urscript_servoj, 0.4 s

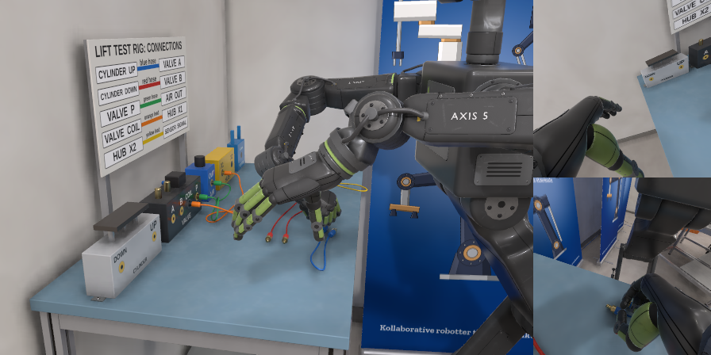R joints 87 21 -113 92 -59 93 88, 318 -134 27, -11 -41 -91, -97 24 0, 0, tips 17 39 106, 19 55 108, 7 43 71, -10 40 63, -21 39 58. L joints 15 101 -15 125 78 -41 45, 433 341 205, 14 -21 -97, -99 0 -14, 96, tips 15 12 123, 21 -106 124, 4 -106 125, -13 -107 122, -28 -104 102. Torso joints 447. Base. Camera 449 1017 487, 1 -96 -29, -100 -1 0
servoj([1.5106, 0.3667, -1.9752, 1.6003, -1.0256, 1.6155, 1.5299]) # right
rq_move(255) # right
set_thumb([0.017, 0.039, 0.106]) # right
set_index([0.019, 0.055, 0.108]) # right
set_middle([0.007, 0.043, 0.071]) # right
set_ring([-0.010, 0.040, 0.063]) # right
set_little([-0.021, 0.039, 0.058]) # right
servoj([0.2568, 1.7628, -0.2562, 2.1852, 1.3634, -0.7202, 0.7932]) # left
rq_move(0) # left
set_thumb([0.015, 0.012, 0.123]) # left
set_index([0.021, -0.106, 0.124]) # left
set_middle([0.004, -0.106, 0.125]) # left
set_ring([-0.013, -0.107, 0.122]) # left
set_little([-0.028, -0.104, 0.102]) # left
set_torso([0.447])
set_base([0.000, 0.000, 0.0000])

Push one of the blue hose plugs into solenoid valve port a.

servoj([1.5062, 0.3628, -1.9698, 1.5963, -1.0133, 1.6033, 1.5565]) # right
rq_move(231) # right
set_thumb([0.018, 0.029, 0.108]) # right
set_index([0.018, 0.064, 0.108]) # right
set_middle([0.006, 0.043, 0.074]) # right
set_ring([-0.010, 0.041, 0.066]) # right
set_little([-0.021, 0.039, 0.060]) # right
servoj([0.2565, 1.7625, -0.2576, 2.1849, 1.3625, -0.7191, 0.7933]) # left
set_base([0.000, 0.000, 0.0004])
